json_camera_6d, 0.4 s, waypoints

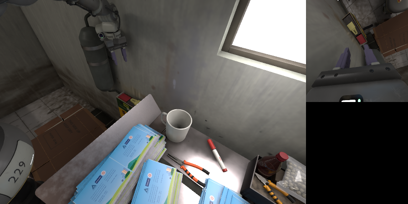R -175 -224 752, 7 69 72, -87 40 -29, 44. Camera 1399, 1 -70 -71
{"arm": {"position": [-0.175, -0.224, 0.752], "rotation": [0.485, 0.609, -0.628, -0.872, 0.396, -0.289], "gripper": 0.044}}

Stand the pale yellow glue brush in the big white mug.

{"arm": {"position": [-0.154, -0.131, 0.871], "rotation": [0.804, 0.394, -0.445, -0.589, 0.630, -0.506], "gripper": 0.044}}
